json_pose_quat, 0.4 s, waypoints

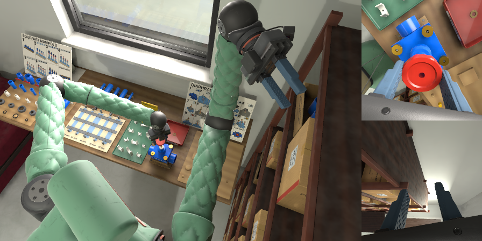R 422 -305 1091, -63 -76 -13, 4 -19 98, 40. L 623 149 207, 0 0 -100, 77 -63 0, 55. Base. Camera 46 -250 1482, 49 23 -84, 44 -90 1
{"right": {"position": [0.422, -0.305, 1.091], "rotation": [0.602, 0.724, -0.200, -0.270], "gripper": 0.040}, "left": {"position": [0.623, 0.149, 0.207], "rotation": [0.001, 0.904, 0.427, -0.001], "gripper": 0.055}, "base": [0.000, 0.000, 0.000]}

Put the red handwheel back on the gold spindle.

{"right": {"position": [0.423, -0.305, 1.091]}, "left": {"position": [0.618, 0.143, 0.186], "gripper": 0.046}}
